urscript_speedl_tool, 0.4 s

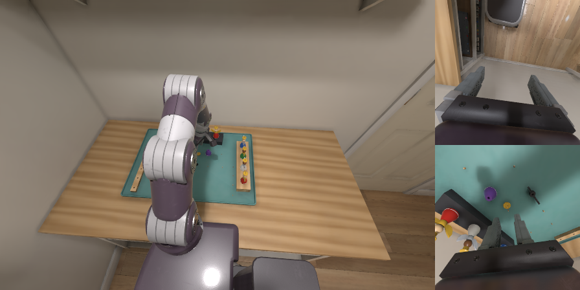R -100 705 546, -17 98 12, -56 0 -83, 31. L -468 521 -132, 0 100 0, -7 0 -100, 94. Base. Head -86 52. Camera 1596, 0 79 61, 100 0 0

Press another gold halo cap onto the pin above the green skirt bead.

speedl(in_tool([0.014, 0.003, 0.075, 0.00, 0.00, 0.00]), a=5) # right
rq_move(172) # right
speedl(in_tool([0.000, 0.000, 0.000, 0.00, 0.00, 0.00]), a=5) # left
rq_move(0) # left
set_base([0.000, 0.000, 0.000])
set_head([0.00, 0.00])
